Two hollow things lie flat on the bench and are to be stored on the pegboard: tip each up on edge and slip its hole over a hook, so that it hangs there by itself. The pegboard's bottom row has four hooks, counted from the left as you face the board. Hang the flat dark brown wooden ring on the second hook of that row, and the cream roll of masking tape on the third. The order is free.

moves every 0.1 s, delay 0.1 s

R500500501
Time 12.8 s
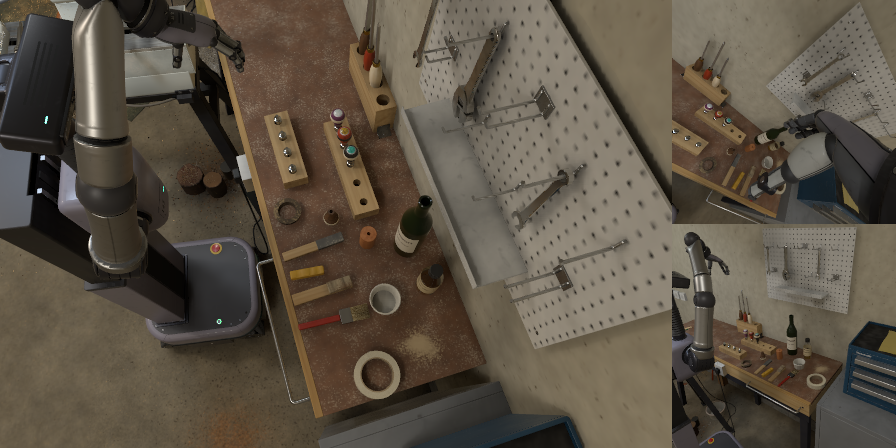C569 R447661380500600500599500512081t513490603i518589604m503589605r489590602e409673330

R501503503
R504509507
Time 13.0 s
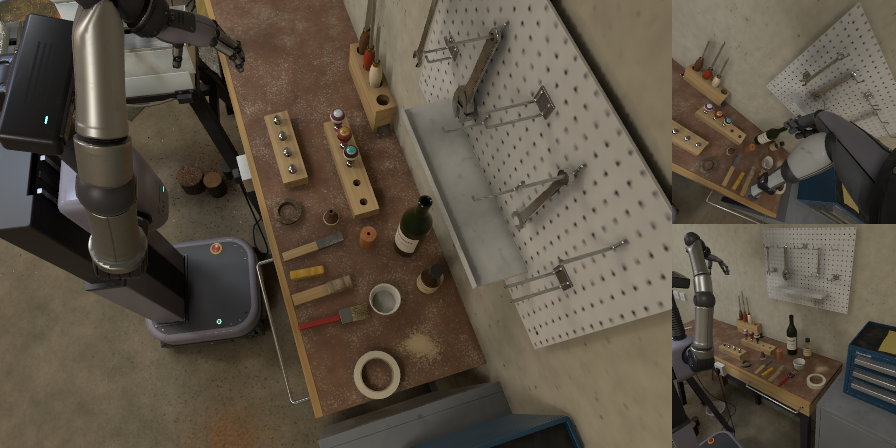C569 R447661380500600500599500512081t513490603i518589604m503589605r489590602e409673330

R507518511500501500500
R510527514500502501500
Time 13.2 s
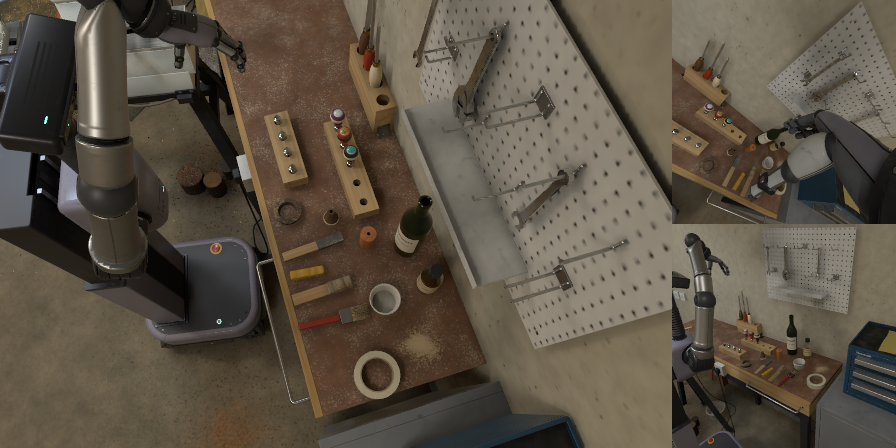C569 R448663382500600500599500511081t513490603i518589604m503589605r489590602e410673329

R513536514499504501500
R514542513499505502500
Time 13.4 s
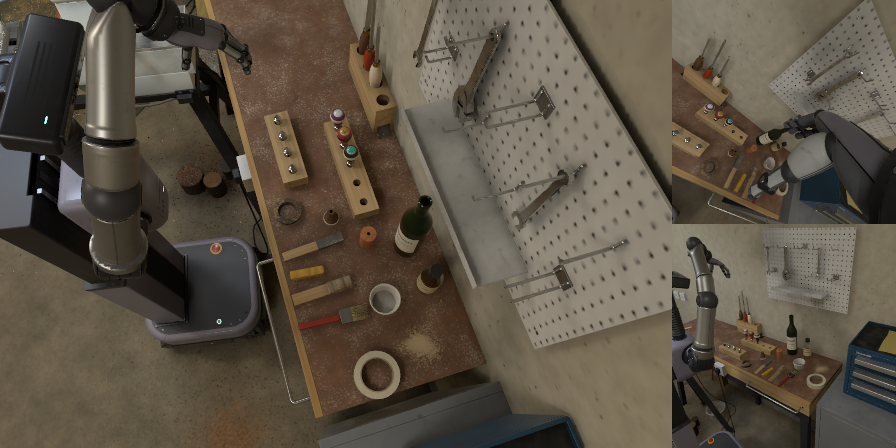C569 R449667384499600500599501510081t513490603i518589604m503589605r489590602e411674328

R514547512498505503500
R513550510498506503500
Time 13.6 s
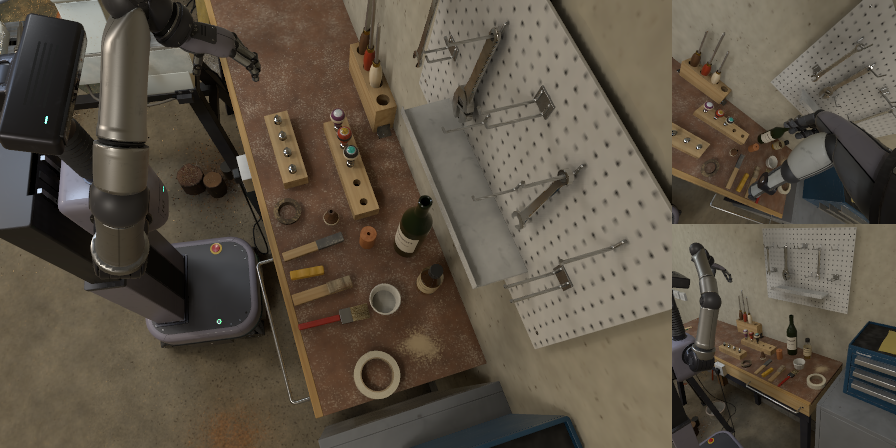C569 R452676386498600498600502506081t513490603i518589604m503589605r489590602e415675324

R512554507498507504500
R512558504498508504500
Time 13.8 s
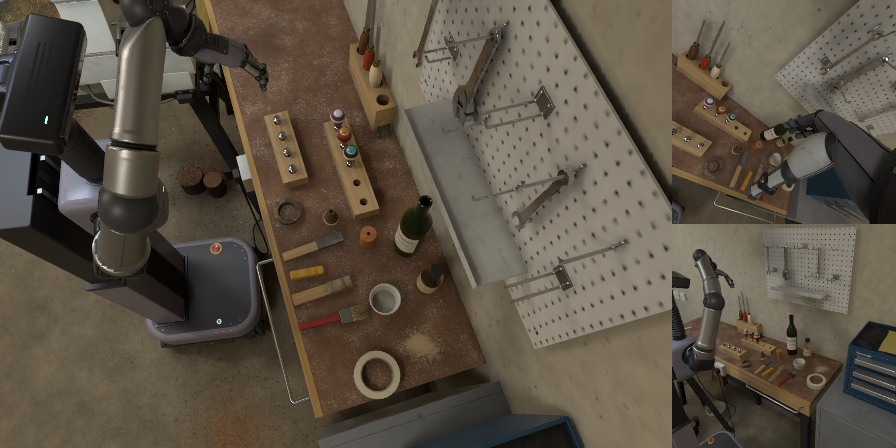C569 R454685388496600497600504502081t513490603i518589604m503589605r489590602e418677322

R511561502498508504500
R510563501498509504500
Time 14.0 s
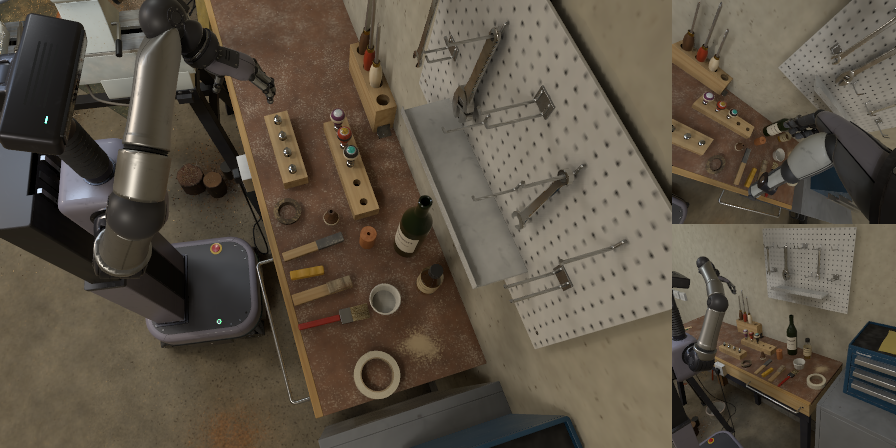C569 R456693388494600497600506499081t513490603i518589604m503589605r489590602e420677321

R509563499498508503500
R508564496498508503500
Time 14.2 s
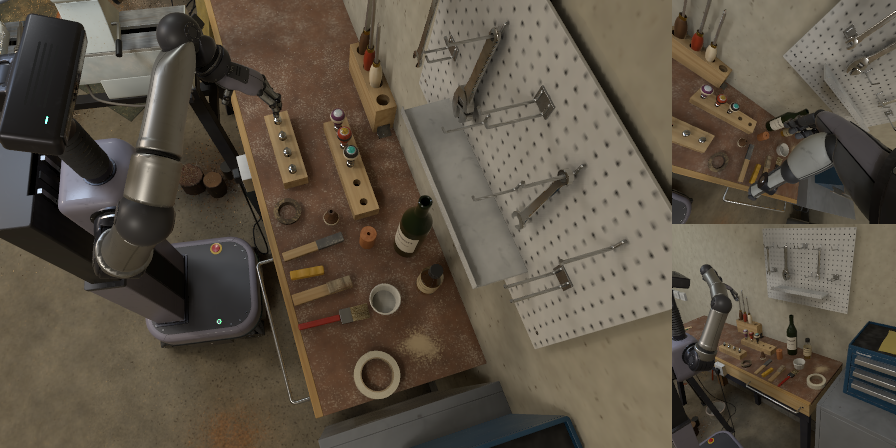C569 R458707388491599496599509492081t513490603i518589604m503589605r489590602e424680319

R507564494499506501500
R506565493500505500500
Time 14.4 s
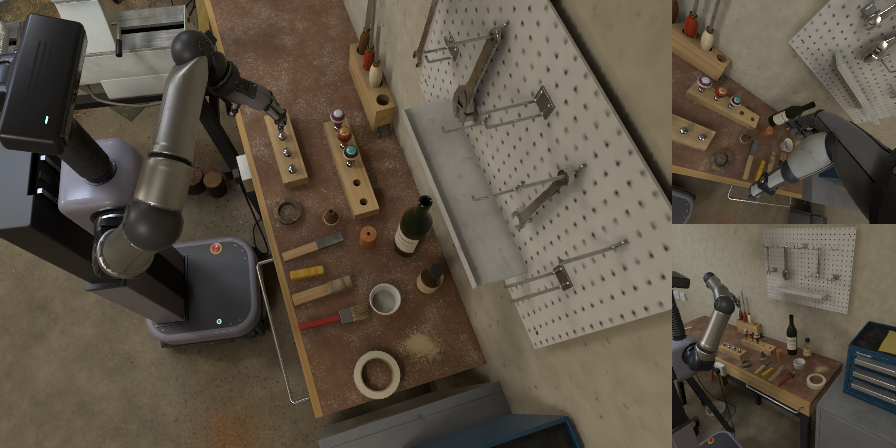C569 R459717387490599495599510488081t513490603i518589604m503589605r489590602e427682317

R505565492500503498500
R505565491501502497500e511510491
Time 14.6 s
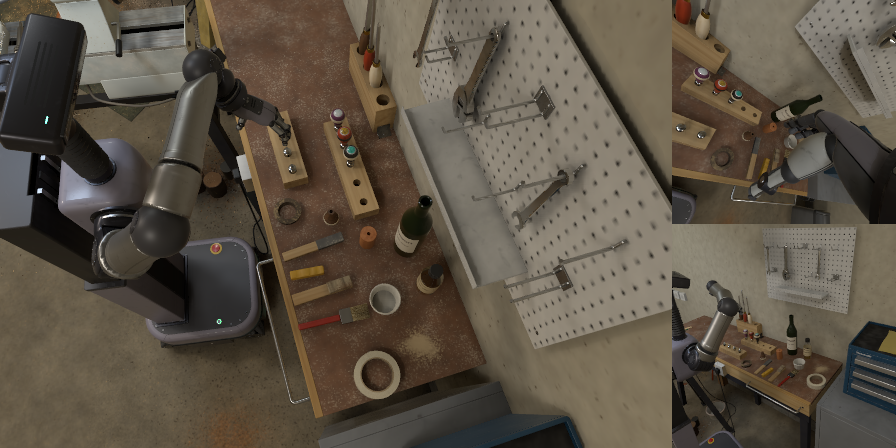C569 R461729385490599495599509486081t513490603i518589604m503589605r489590602e429684315

R506564491501501496500
R506564490502501496500
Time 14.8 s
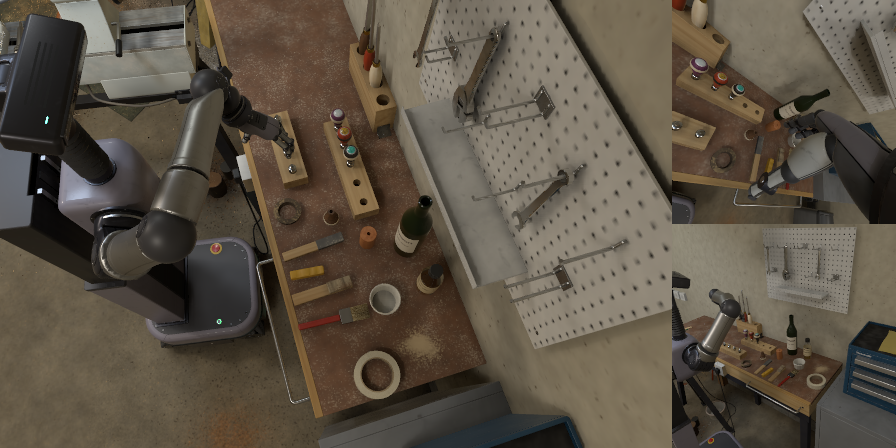C569 R462740384492600496599507485081t513490603i518589604m503589605r489590602e431685313

R506564489502500496500
R505564489502500496500
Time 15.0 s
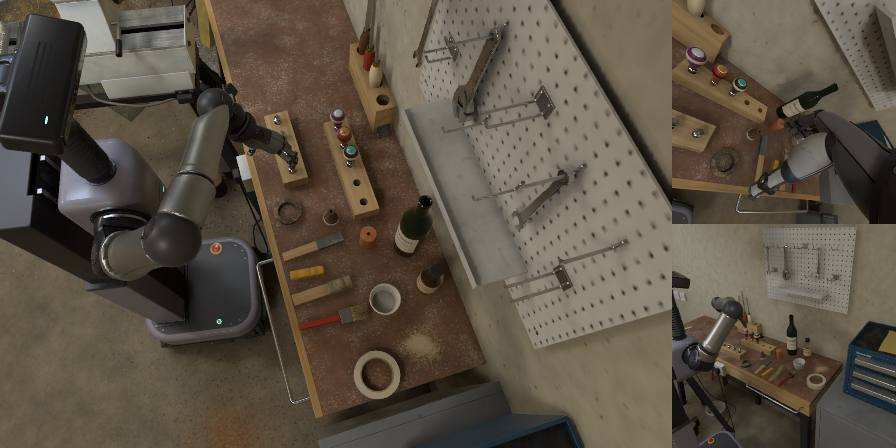C569 R463751382495600497599505485081t513490603i518589604m503589605r489590602e433688313

R505565488502500496500
R504566488502500496500
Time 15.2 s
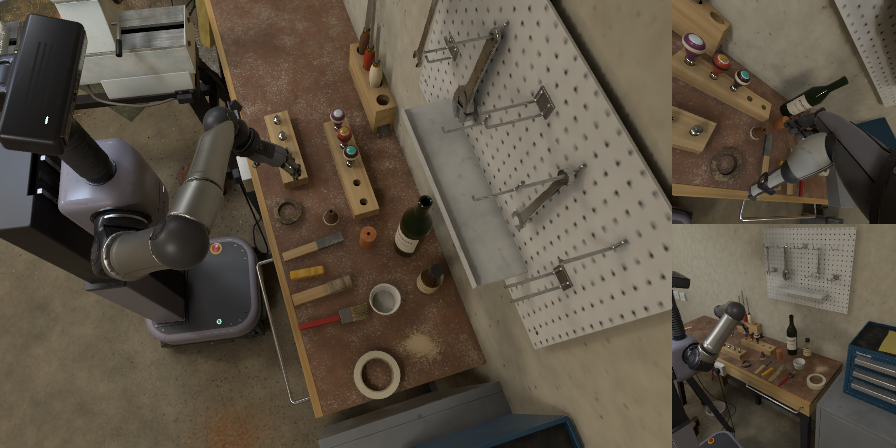C569 R464762380497600498599503485081t513490603i518589604m503589605r489590602e436690313

R504565489502501497500
R504564491
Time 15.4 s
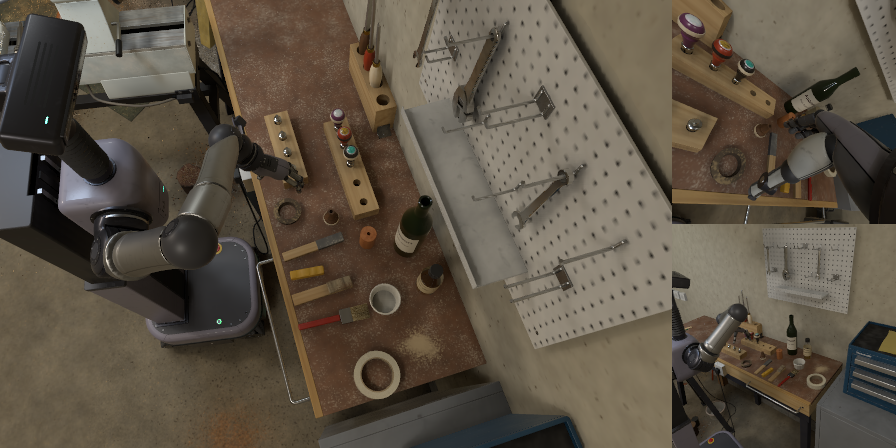C569 R465773378499600499599501484081t513490603i518589604m503589605r489590602e439693314

R503558493
R502551495
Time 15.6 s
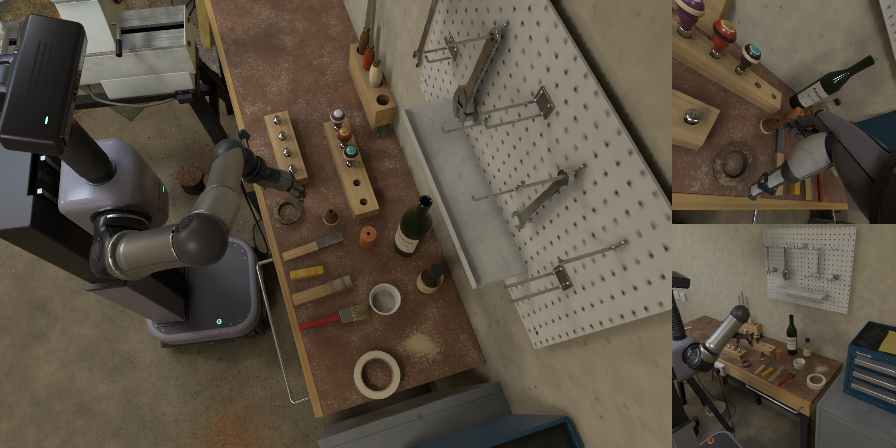C569 R466784376499600500599500484081t513490603i518589604m503589605r489590602e443697317

R500540496
R499531498
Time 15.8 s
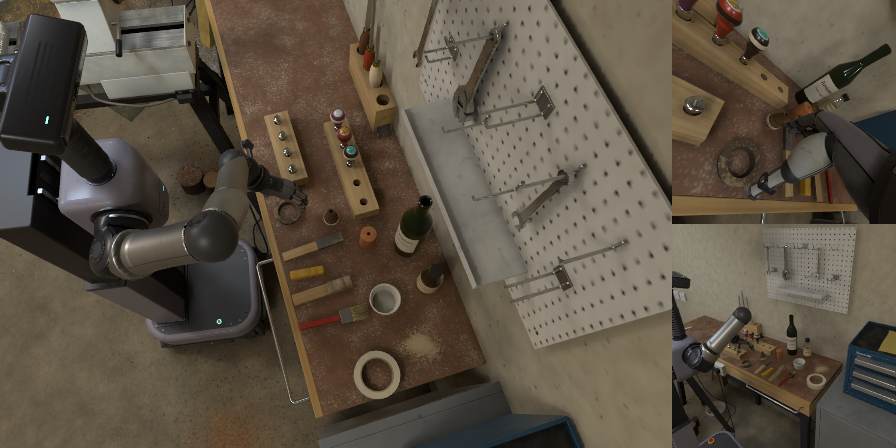C569 R466791376499600500599500484081t513490603i518589604m503589605r489590602e446700319

R499519499
R499510500
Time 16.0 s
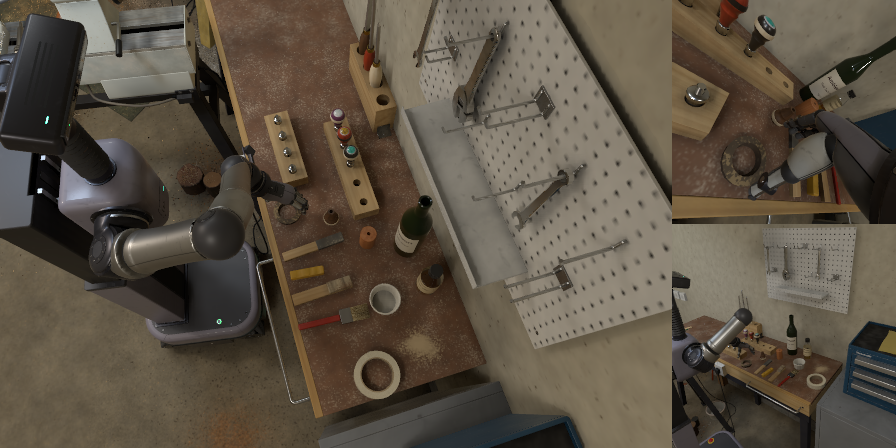C569 R466796375500600500599500484081t513490603i518589604m503589605r489590602e447703321

hold
hold
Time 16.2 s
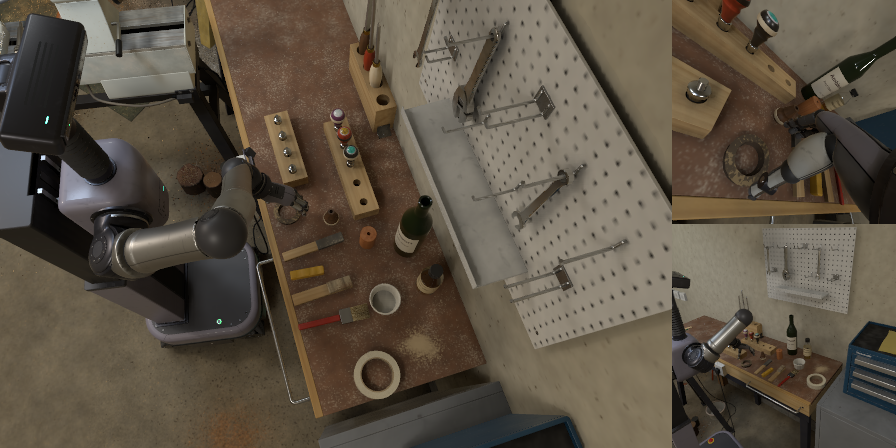C569 R466797375500600500599500484081t513490603i518589604m503589605r489590602e448703321

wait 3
R500499501
R500498501
hold
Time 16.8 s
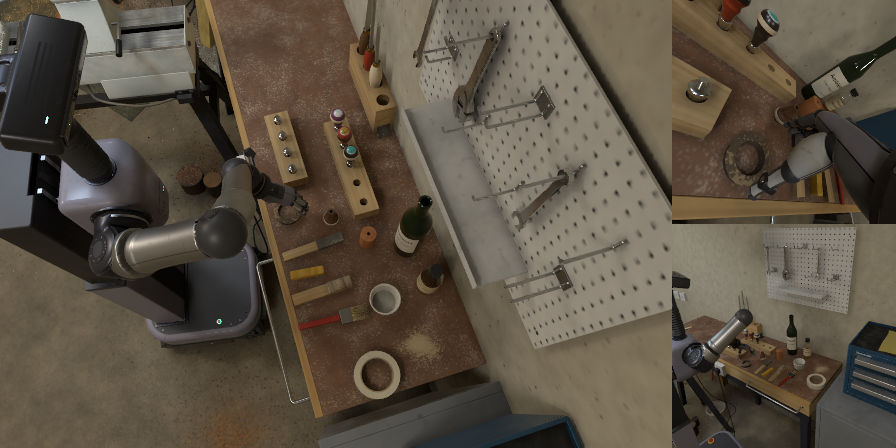C569 R466796375500600500599500484081t513490603i518589604m503589605r489590602e448703321

hold
hold
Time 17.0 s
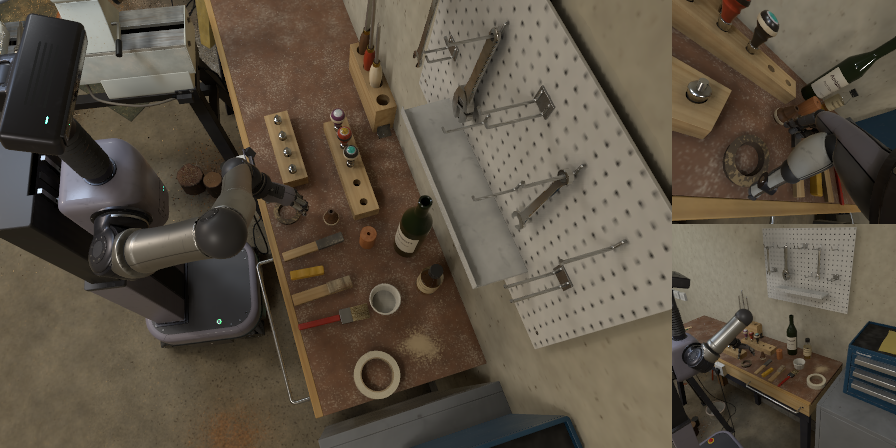C569 R466796375500600500599500484081t513490603i518589604m503589605r489590602e448703321

R499501501
R499507501
R498515501
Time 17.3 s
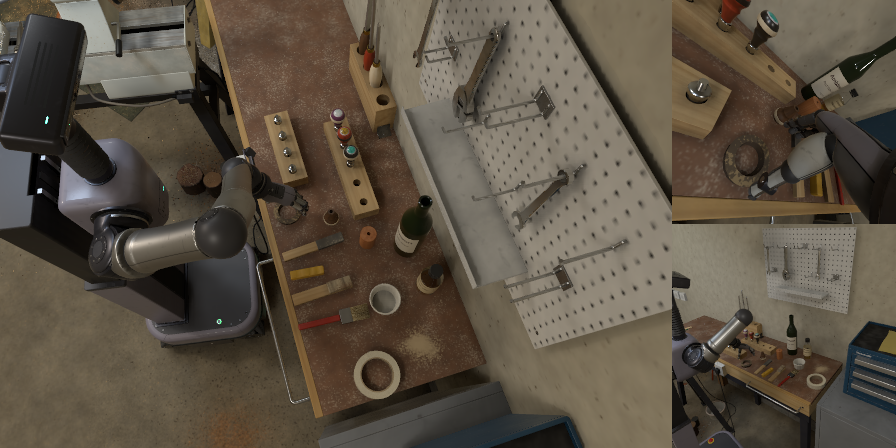C569 R466797376500600500599500484081t513490603i518589604m503589605r489590602e448703322

R498523502
R498528502
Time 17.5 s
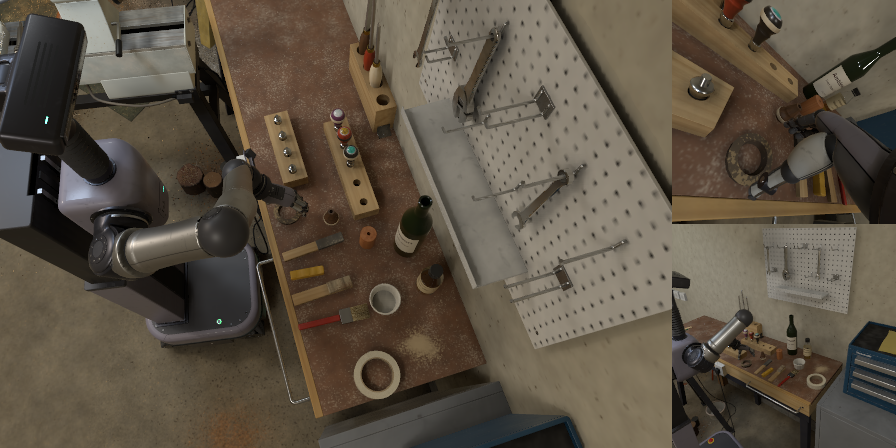C569 R466800376500600500599500484081t513490603i518589604m503589605r489590602e449705323

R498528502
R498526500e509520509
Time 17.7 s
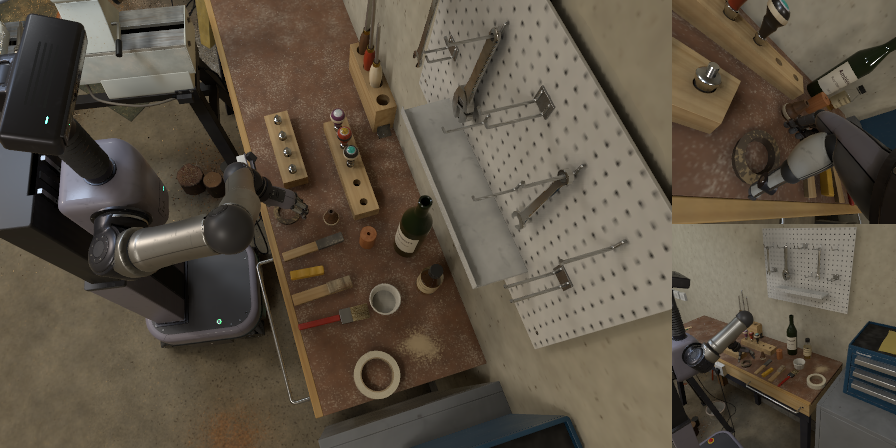C569 R466805376500600500599500484081t513490603i518589604m503589605r489590602e451709325

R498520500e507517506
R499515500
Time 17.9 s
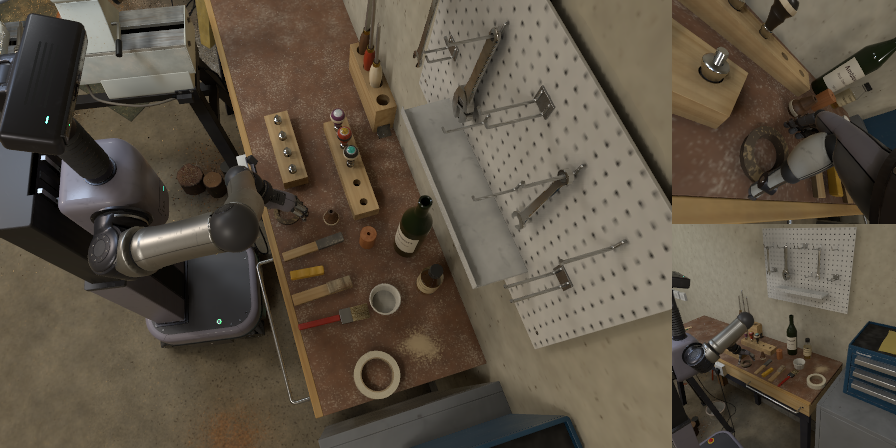C569 R465809376500600500599500484081t513490603i518589604m503589605r489590602e452712327

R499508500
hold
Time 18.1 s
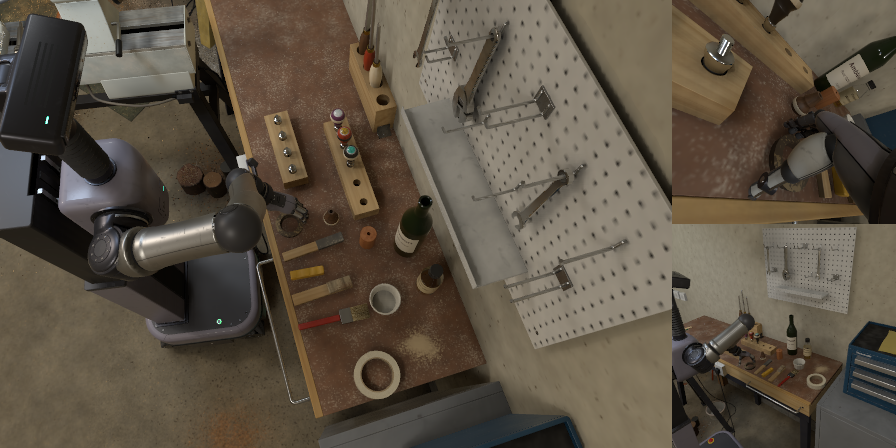C569 R465811376500600500599500484081t513490603i518589604m503589605r489590602e453713327

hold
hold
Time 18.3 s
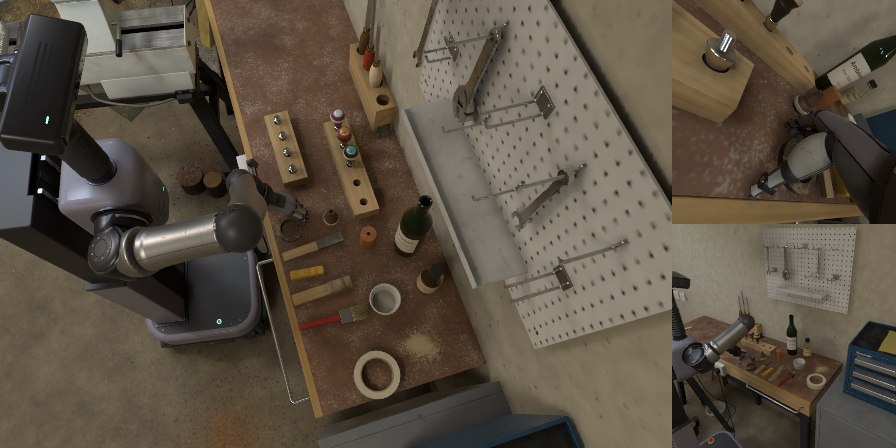C569 R465812376500600500599500484081t513490603i518589604m503589605r489590602e453714327

R500497499499494500500
R500495496499488500500
R501494489500483500500
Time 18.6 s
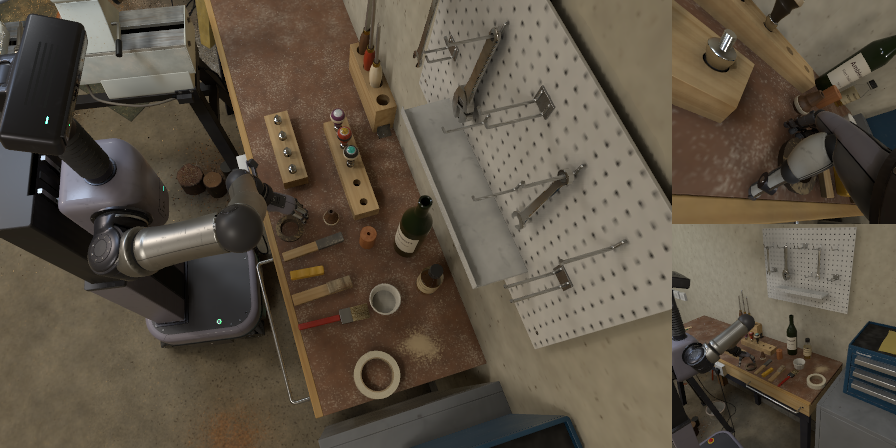C569 R465811376500600499599500487081t513490603i518589604m503589605r489590602e452712326

R502494483500482500500
R503497478500482500500
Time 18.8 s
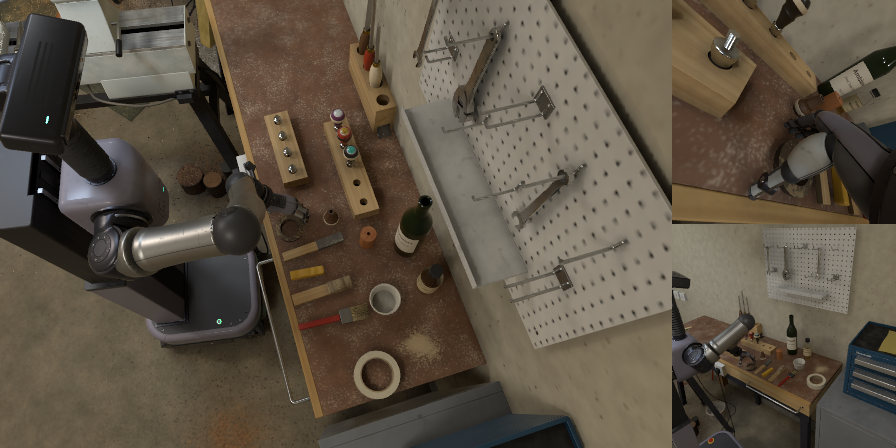C569 R465810374500600499600500497081t513490603i518589604m503589605r489590602e451710322

R502500476500484500500
R502503478500489500500
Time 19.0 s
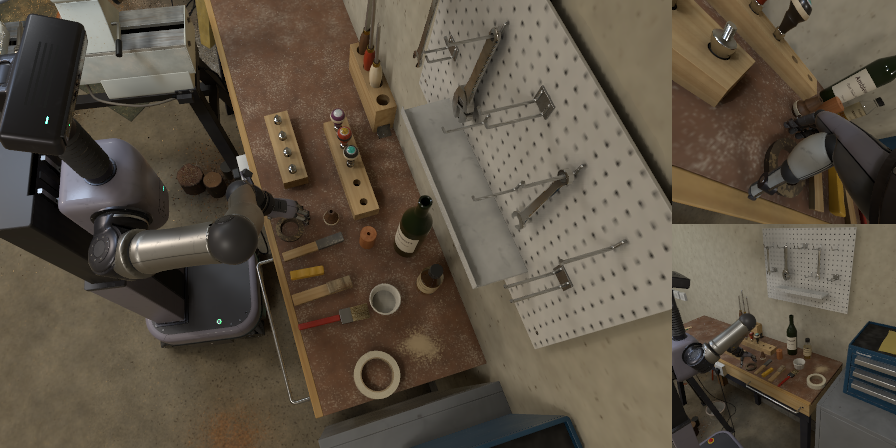C569 R466810370500600499600500508081t513490603i518589604m503589605r489590602e450709317

R501505482
hold
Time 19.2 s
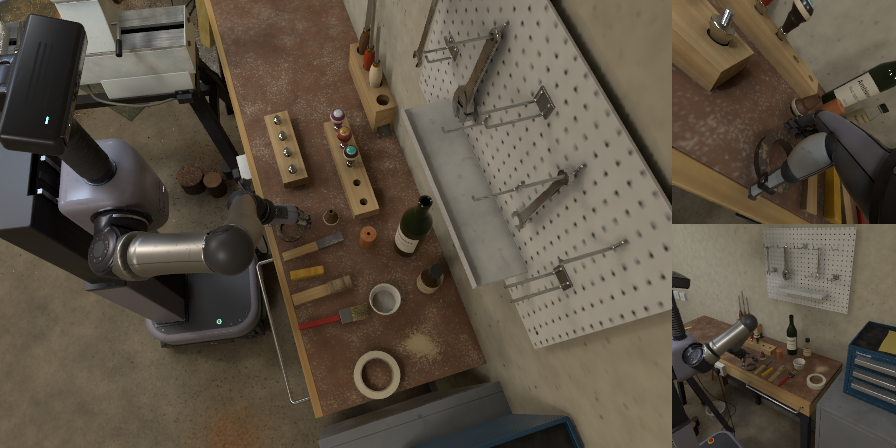C569 R466810366500600499599500514081t513490603i518589604m503589605r489590602e450709313

R500502495
hold
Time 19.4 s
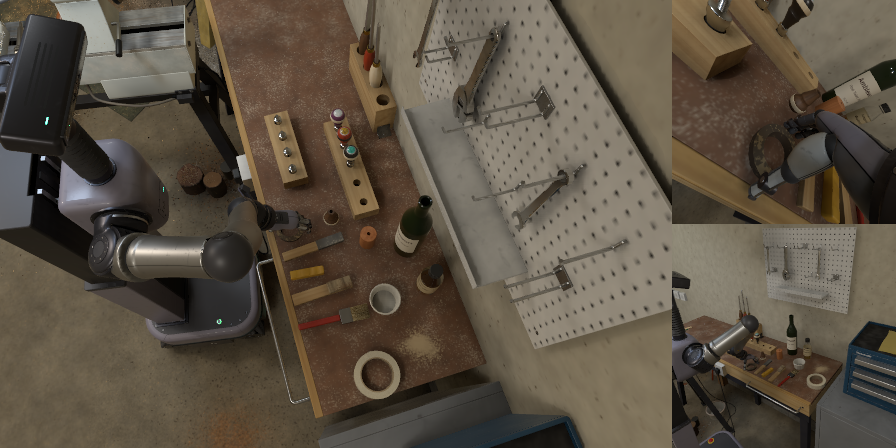C569 R467811364500600499599500515081t513490603i518589604m503589605r489590602e450709312

hold
hold
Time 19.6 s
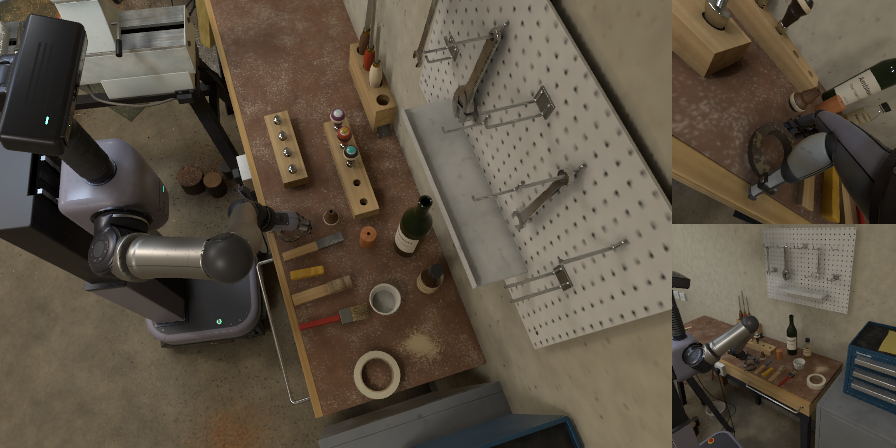C569 R467811364500600499599500515081t513490603i518589604m503589605r489590602e450709312

R500501501t500504501i500496501m500496500r500496500
R500503501t500511501i500488501m500488500r500488500
Ri500487501m500488500r500488500
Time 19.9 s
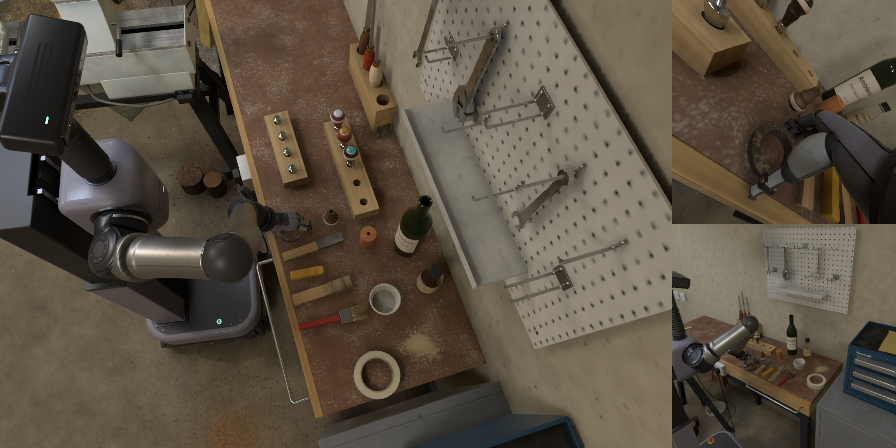C569 R467812364500600499599500515081t513492604i518587605m503588605r490588602e450710312

R500500501t500505500i500494500m500498500r500494500
R499492501t500506500m500499500r500496500
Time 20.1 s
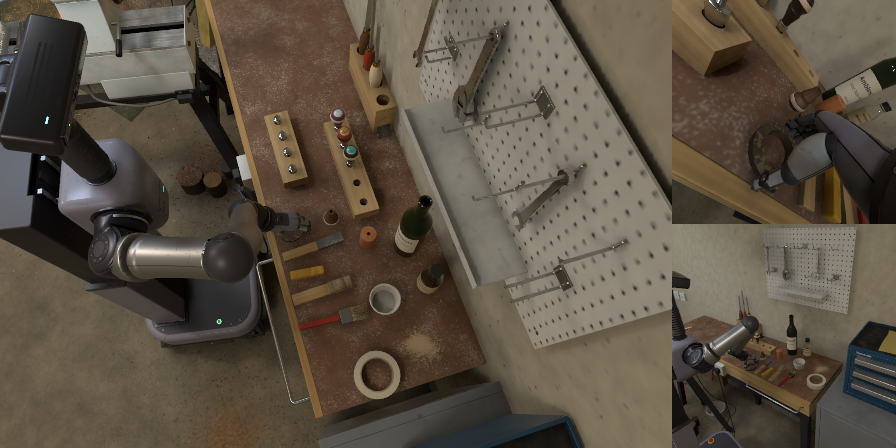C569 R467812364500600499599500515068t513499604i518578605m503580605r490579602e450710312

R499481501t501514501i500495501m500498500
R500467501t501522500i500490501m500495500e484475490
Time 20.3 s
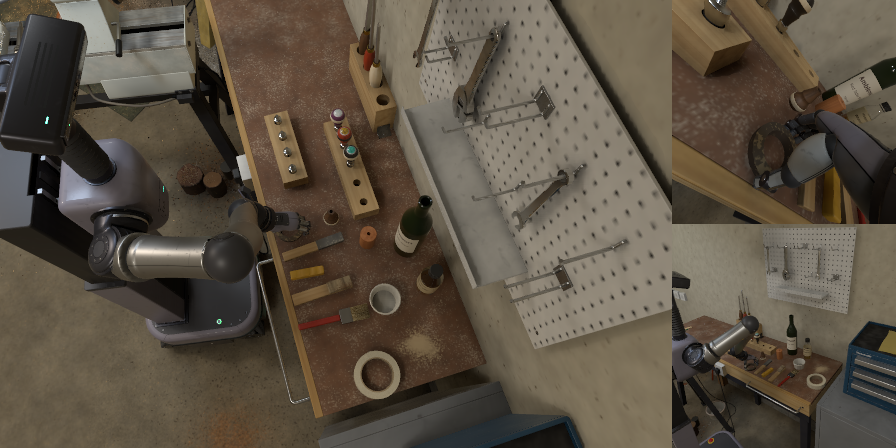C569 R467811364500600499599500515068t513500604i518579605m503581605r490578602e449708312

R499456502t501519500i499488501e478468487
R501445502503502496500t501519499i499484500m500493500r500497500
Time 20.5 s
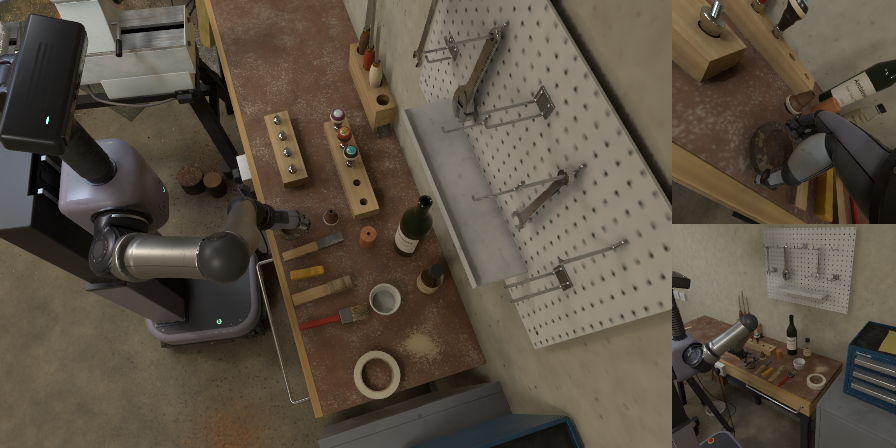C569 R467807364500600499599500515064t513503605i518580605m503580605r490577602e448706311

R504438502505504493500i499483500
R509434502508506489500
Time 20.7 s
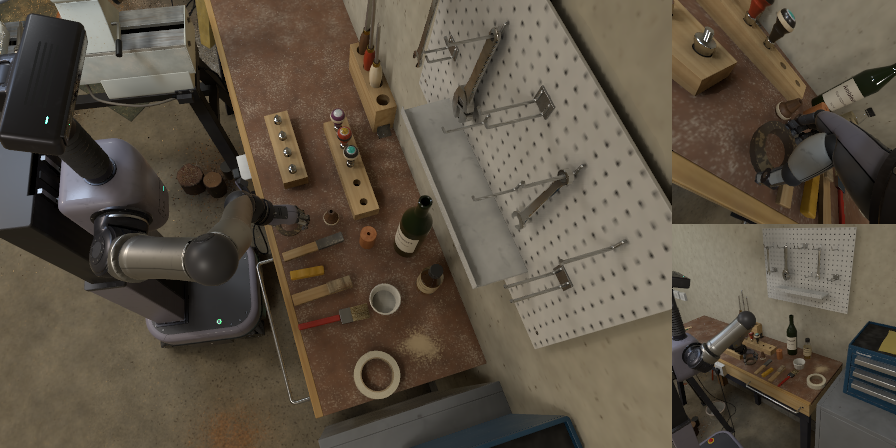C569 R467796364502600501599498514063t513503605i518579605m503579605r490575602e440697306

R513433501509508487500t501520499i500485500
R517434501510509484500
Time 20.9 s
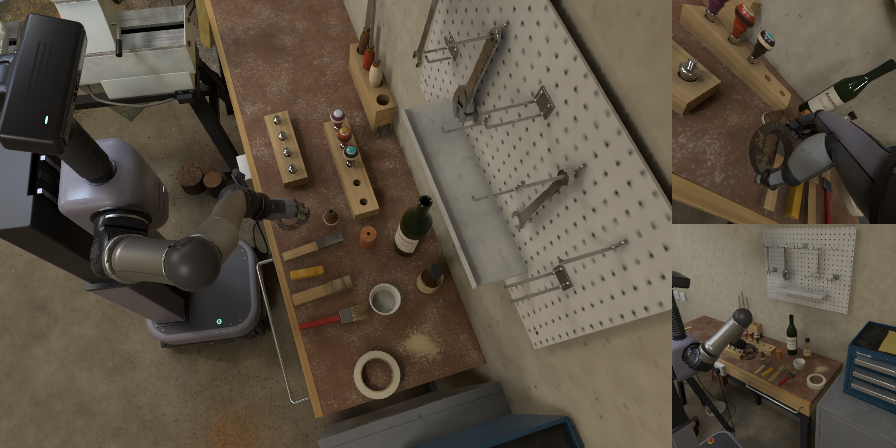C569 R469785364509599506599491510063t513502605i518578605m503578605r489574602e434691302

R521435500510511483500e470485480
R522437500511511482500e475489483
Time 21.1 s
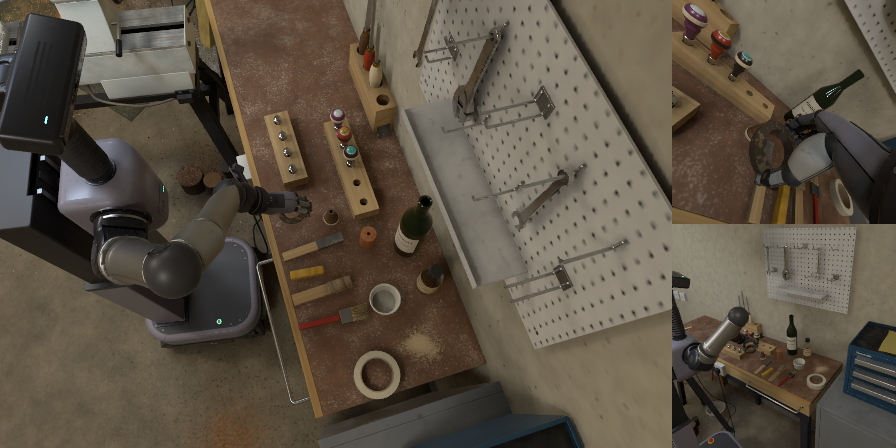C569 R473773365518598511598481504063t513502605i518578605m503578605r489574602e429688299

R522438499511512482500e478491487
R522440498511511482500
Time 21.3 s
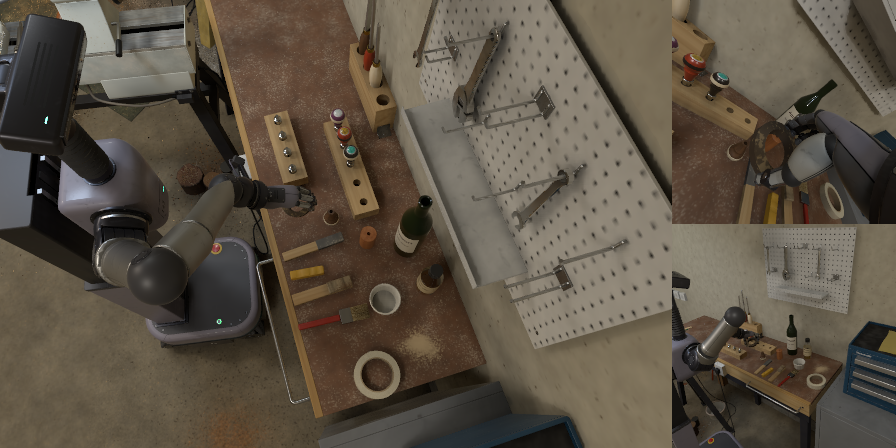C569 R477763365529594515596471495063t513502605i518578605m503578605r489574602e425687296

R521443497511511481500e489499489
R521445496510510480500e495505486
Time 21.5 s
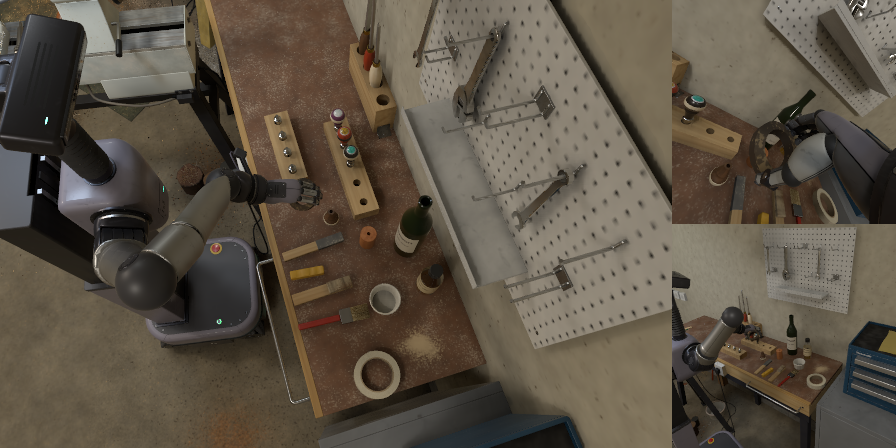C569 R481752364540590519592462487063t513502605i518578605m503578605r489574602e422686294

R521447494510510480500e497505489
R522449493510509480500e501508488
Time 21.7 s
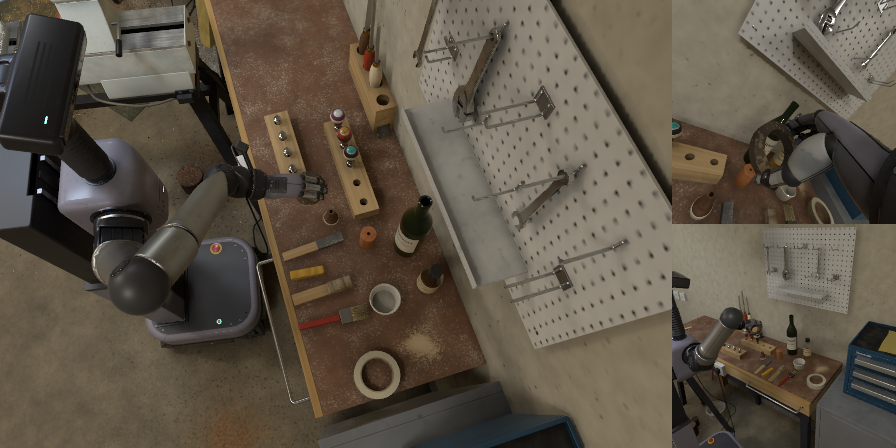C569 R485743363551583521586453479063t513502605i518578605m503578605r489574602e421687292

R523450492511508479500e504510488
R524451492511506479500e505510490
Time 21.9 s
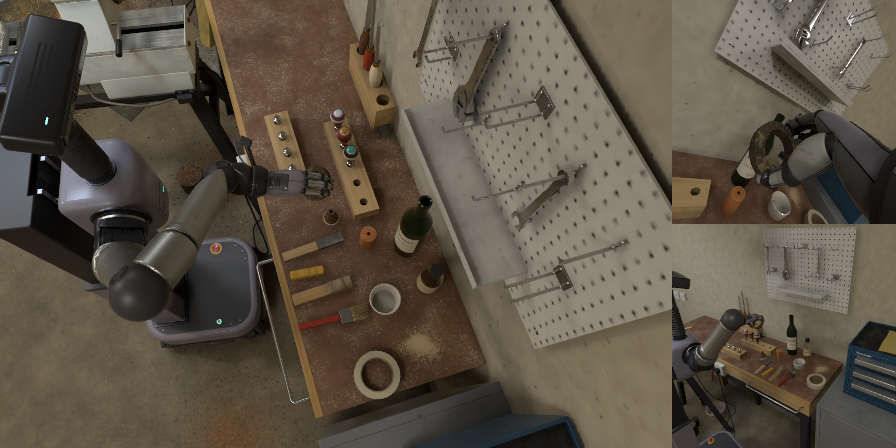C569 R489734362561575523578445472063t513502605i518578605m503578605r489574602e422688290

R526451492511506479500e504506494
R526450492511505479500
